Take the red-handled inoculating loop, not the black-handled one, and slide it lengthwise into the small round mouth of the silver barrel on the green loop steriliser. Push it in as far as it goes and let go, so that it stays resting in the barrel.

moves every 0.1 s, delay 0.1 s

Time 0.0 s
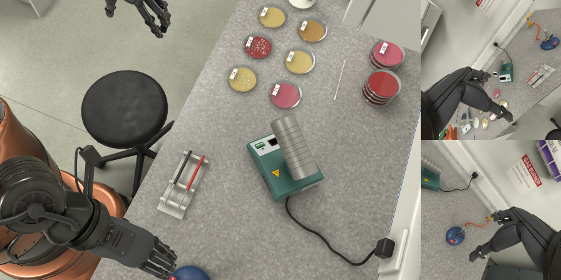C567 R475654270500600500592500460080t513490603i518589604m503590605r489590602e383584251 L468637362500600500408500540081t513510603i518411604m503411605r489410602e372573382

hold
Lm500501500
Li498500500m500516499r500509501
Li496500500m500537488r500536496
Li496500500m501546468r502553473
Lm502534464r502542457
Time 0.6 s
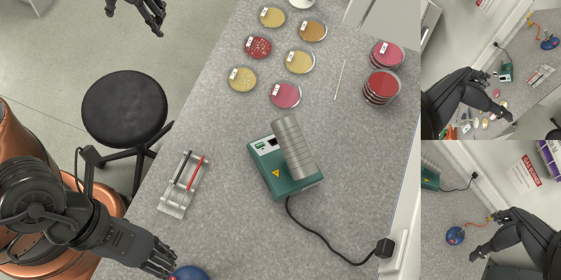C567 R475654270500600500592500460080t513490603i518589604m503590605r489590602e383584251 L468637363500600500408500540077t513510603i516411604m503430603r489425603e372573382

Lm501514474r502519463
hold
Lm500501494
Lr500499496
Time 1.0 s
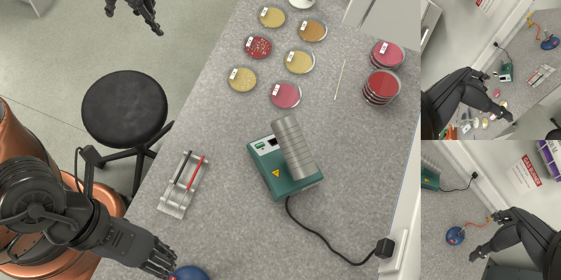C567 R475654270500600500592500460080t513490603i518589604m503590605r489590602e383584251 L468637363500600500408500540061t513511603i513412604m505463566r491467559e372573382

L503505496
L508513490499500500500t500499500i499502500
L513525483498500501500t500495501i499504501
L517536479497500502500i500502500
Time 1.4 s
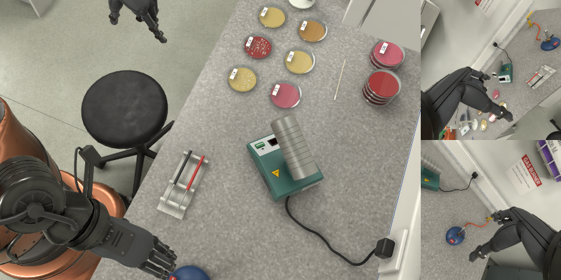C567 R475654270500600500592500460080t513490603i518589604m503590605r489590602e383584251 L469639361500600499408500540059t513510603i513413605m505464563r491466556e374573382

L518542478497500501500t500486503i500508502m500500498r500500499
L516543479496500501500t500493500i500502499m500500499
L514544481496500501500t500489500i500506499
L515545482497500501500t500493499m500500501
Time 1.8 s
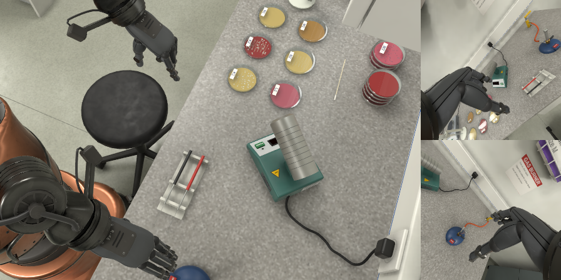C567 R475655270500600500592500460080t513490603i518589604m503590605r489590602e383584251 L477659350497600494408500540043t513498605i513423607m505464562r491466555e390574380

L514546483497500501500t500491499i500503498r500500501
L513546484497500501500t500490500i500506499
L511546485497500501500t500490500i500510500
L511547485496500501500t500490500i500512500
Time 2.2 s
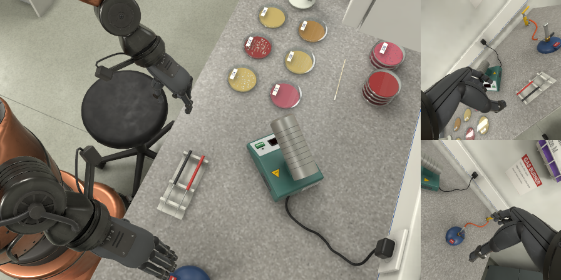C567 R475655270500600500592500460080t513490603i518589604m503590605r489590602e383584251 L483679343495599490408499540028t513487605i513430605m505464562r491466556e409579378

L511548485496500501500t500491500i500512500
L512548485496500501500t500497499i500506499r500500499
L512548485497501500500t501484495i502517495m500500498r500500498
L512548486497500500500t500496499i500505499m501500500r500500499
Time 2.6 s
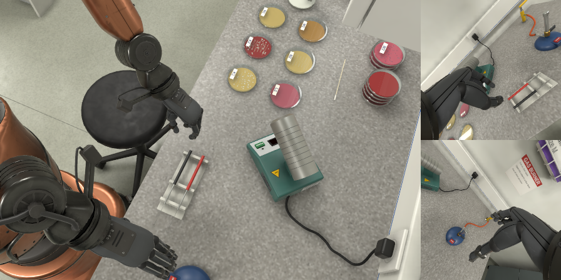C567 R475655270500600500592500460080t513490603i518589604m503590605r489590602e383584251 L487700336493599484409499541013t513478604i513443605m505464562r491466555e427595387

L510545488497500501500t501486496i502514496m500500498r500500499
L507540490t499506502i499494502m500500501r500500501
L505531493499500500500t500494499i500505499m500500499r501500500
R499499500 L503521495t499508503i498492503m500500501r500500501
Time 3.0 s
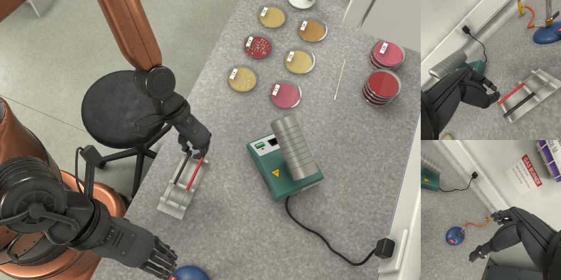C567 R475655270500600500592500460080t513490603i518589604m503590605r489590602e383584251 L491718331491598481409500541000t513470603i514451604m505464561r491466555e440615392

L502513497
L501507498
L500503499i500498500
Lt500501500
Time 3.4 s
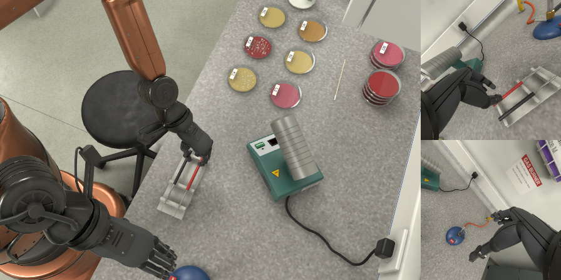C567 R475654270500600500592500460080t513490603i518589604m503590605r489590602e383584251 L492723330492598481409500541008t513475605i513446606m505464562r491466555e443622392

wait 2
L500500499
L500506494
L500513489
L500520491
